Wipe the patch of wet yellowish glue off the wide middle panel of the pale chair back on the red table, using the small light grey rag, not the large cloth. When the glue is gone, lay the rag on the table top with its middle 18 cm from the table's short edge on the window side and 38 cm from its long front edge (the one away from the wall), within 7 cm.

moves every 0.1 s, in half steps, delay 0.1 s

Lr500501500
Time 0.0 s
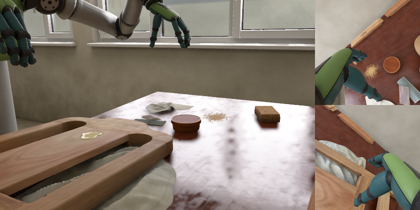C515 R433514393500600500586500449096t515488623i521606624m504606625r487607622l472604602e336503405 L510519516499600499414500550096t515512623i521394624m504394625r487393622l472396602e464507601

L500508512t500494501i500506501m500506500r500506500l500504502
L500520528t500489501i500511501m500512500r500512500l500509504
L499534548500498500500t500488501i500512501m500512500r500512500
L499548567500496500500t500487500i500512500m500512500r500512500
L499558579t500488500i500511500m500512500r500512500l501505503
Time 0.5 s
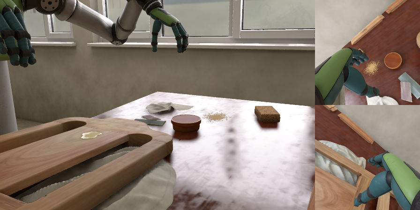C515 R433514393500600500586500449096t515488623i521606624m504606625r487607622l472604602e335503405 L510525523500600499413500549079t515500624i521407626m504406625r488406622l472404606e458513603

L498558581500498500500t500488500i500511500m500512500r500512500l501510503
L499560579500496500500t500494500i500502500m500502500r500506500l501510503e413534527
L499564579t501483498i500508499m500504499r500504500l500508501
L500566573501496498500t500498500i500502500m500503500r500501500
L500574566t500492499i500507499m500505499
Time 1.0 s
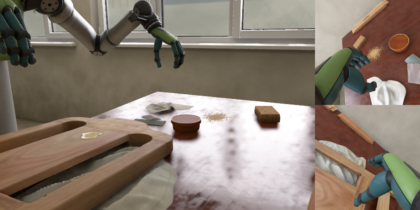C515 R433514393500600500586500449096t515488623i521606624m504606625r487607622l472604602e335503405 L510541545500600499412500547048t516481624i521420625m504417625r488419622l473416609e435525610

L499582556500498500500t499506500i500499500m500501500
L500588547500496500500t500505500
L499584532m500499501
L499574521
L501554510500498500500
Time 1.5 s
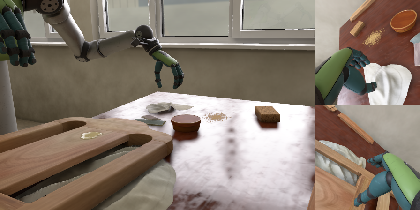C515 R433514393500600500586500449096t515488623i521606624m504606625r487607622l472604602e335503405 L510564558500600500410500544051t515486624i521420625m504419625r488419622l472417609e418531611

L501540503
L500524500
L498510499
hold
hold
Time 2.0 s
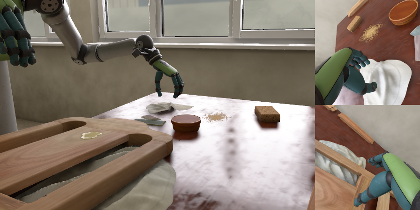C515 R433514393500600500586500449096t515488623i521606624m504606625r487607622l472604602e335503405 L510571559500600500410500543052t515487624i521420625m504419626r488419622l472417609e415534609

L502502501
L500512504
L499520509
L498524511
L499526509
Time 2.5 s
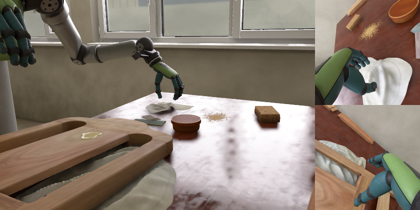C515 R433514393500600500586500449096t515488623i521606624m504606625r487607622l472604602e336503405 L510574560500600500410500543052t515487624i521420625m504419626r488419622l472417609e414534609

L500522507
L500518507
L500512504
L500508500
L500506500
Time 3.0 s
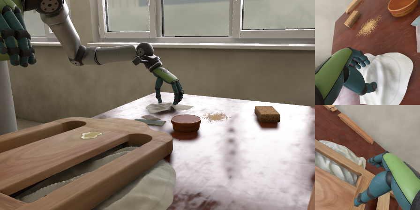C515 R433514393500600500586500449096t515488623i521606624m504606625r487607622l472604602e336503405 L509579561500600500410500543052t515487624i521420625m504419626r488419622l472417609e412535609

L500506500
L500506500
L500508500
L500508500
L500506500
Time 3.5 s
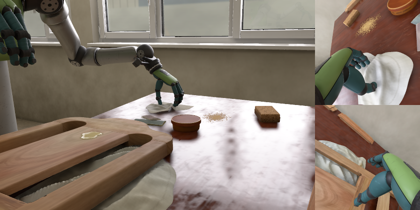C515 R433514393500600500586500449096t515488623i521606624m504606625r487607622l472604602e336503405 L509581561500600500410500543052t515487624i521420625m504419626r488419622l472417609e412536608

L500506500
L500506500
hold
hold
hold
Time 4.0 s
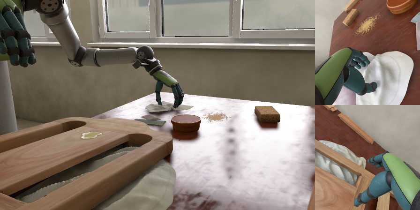C515 R433514393500600500586500449096t515488623i521606624m504606625r487607622l472604602e336503405 L509582561500600500410500543052t515487624i521420625m504419625r488419622l472417609e412536608

L500502500
L500504500
L500506500
L499508502
hold
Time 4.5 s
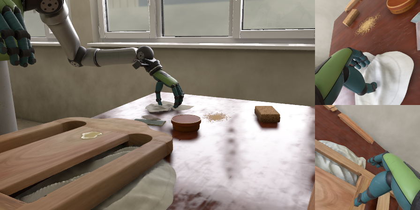C515 R433514393500600500586500449096t515488623i521606624m504606625r487607622l472604602e336503405 L510583561500600500410500543052t515487624i521420625m504420625r488419622l472417609e412536608

hold
Lt500496500i500503500m500503500r500503500l500503500
Lt500495500i500505500m500505500r500505500l500505500
L499506502r500505500l500505500
Lt500495500i500504500m500505500r500505500l500505500
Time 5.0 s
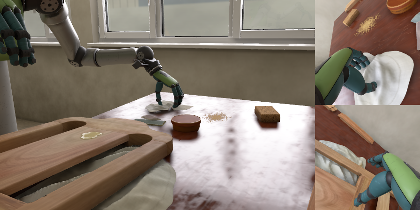C515 R433514393500600500586500449096t515488623i521606624m504606625r487607622l472604602e336503405 L510583561500600500410500543047t515485624i521423625m504423625r488422622l472421609e412536608

Li500504500m500505500r500505500l500505500
Lt500496500i500504500r500505500l500505500
Lt500496500i500504500m500504500r500505500l500505500
L500508500t500496500i500504500m500504500r500505500l500505500
Lt500495500i500504500m500504500r500505500l500505500
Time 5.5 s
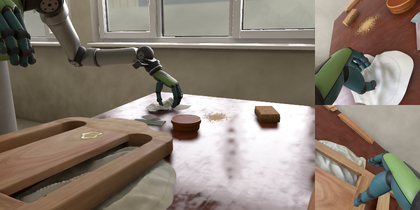C515 R433514393500600500586500449096t515488623i521606624m504606625r487607622l472604602e336503405 L509583561500600500410500543038t515482624i521428625m504429625r488430622l472428609e412536608

Li500504500m500504500r500505500l500505500
L499506502t500495500i500504500m500504500r500505500l500505500
Lt500495500i500504500m500504500r500505500l500505500
Lt500495500i500504500m500504500r500505500l500505500
Lt500494500i500504500m500504500r500505500l500505500
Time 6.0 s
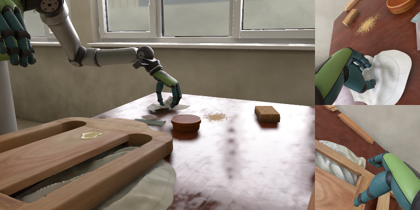C515 R433514393500600500586500449096t515488623i521606624m504606625r487607622l472604602e336503405 L510583561500600500410500543029t515479624i521434625m504435625r488438622l472436609e412536608

Lt500494500i500505500m500504500r500505500l500505500
Lt500493500i500505500m500505500r500505500l501505500
Lt500493500i500505500m500505500r500505500l501505500
Lt500493500i500505500m500505500r500505500l500505500
Lt500492500i500505500m500505500r500505500l500505500
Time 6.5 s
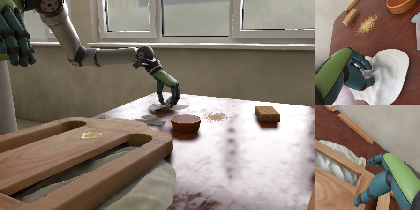C515 R433514393500600500586500449096t515488623i521606624m504606625r487607622l472604602e336503405 L509582561500600500410500543017t515473625i521440626m504442625r488446622l473444609e412536608

Lt500492499i500506500m500505500r500506500l500505500
Lt500491499i500506500m500505500r500505500l500505500
L500506500t501491499i500506500m500505500
Li500507499m500505500
Lt500494500m500505500
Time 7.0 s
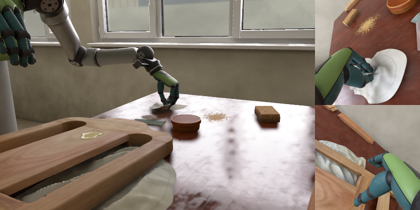C515 R433514393500600500586500449096t515488623i521606624m504606625r487607622l472604602e335503405 L510582561500600500410500543001t515464625i521448626m504449626r488453622l472451609e412536608

L497508501i500505498
Lt502483494i499509496m500505497
Lt504469487i498516493m501509495
L498508503t506460480i497520490m501512493
hold
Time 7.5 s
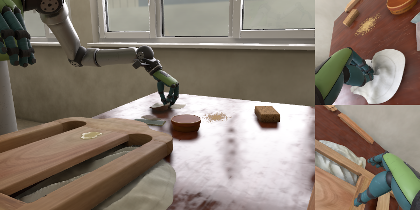C515 R433514393500600500586500449096t515488623i521606624m504606625r487607622l472604602e335503405 L510582561500600500410500544000t514464625i521452625m504451626r488453622l472452609e412536608

L499506502t506461480
hold
hold
hold
hold
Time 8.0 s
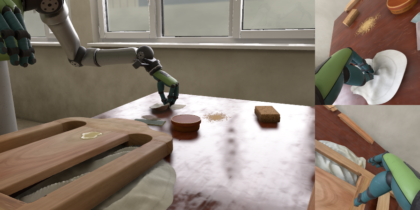C515 R433514393500600500586500449096t515488623i521606624m504606625r487607622l472604602e336503405 L510582561500600500410500543000t515463625i522451625m507451626r488453622l472452609e412536608

hold
hold
hold
hold
hold
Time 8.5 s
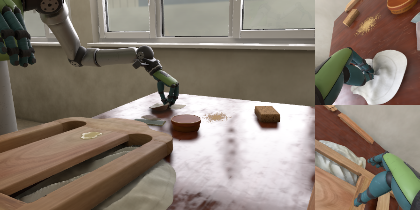C515 R433514393500600500586500449096t515488623i521606624m504606625r487607622l472604602e336503405 L510582561500600500410500543000t515463625i522451625m507451626r488453622l472452609e412536608

L500482500
L498460499
L498432496
L495414492
L489406479500506500500
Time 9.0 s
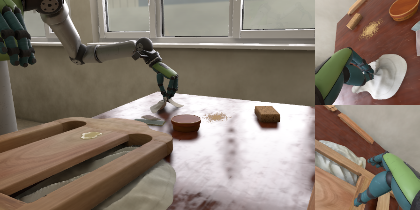C515 R433514393500600500586500449096t515488623i521606624m504606625r487607622l472604602e336503405 L509572561500600499410500543000t515463625i522452625m507451626r488453622l472452609e413534610

L483412466500510500500
L476422448502512501500
L469436432502512501500
L462456421500510500500
L458476416500510500500
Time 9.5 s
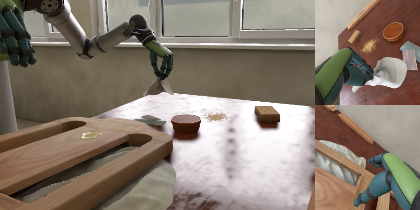C515 R433514393500600500586500449096t515488623i521606624m504606625r487607622l472604602e336503405 L503551548500600500414500551000t515463625i522452625m507451626r488453622l472452609e420529613

L456488410499512502500
L458496411499512502500
L458500411500512500500
L458502411500512500500
L459502410499512502500
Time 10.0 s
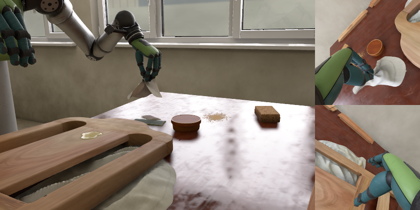C515 R433514393500600500586500449096t515488623i521606624m504606625r487607622l472604602e336503405 L491549524500600501420500560000t515463625i522452625m507451626r488453622l472452609e431530608

L459500410499512502500
L459500410500510500500
L460500412500510500500
L463500426498510499500e559498454
L469500439498508499500
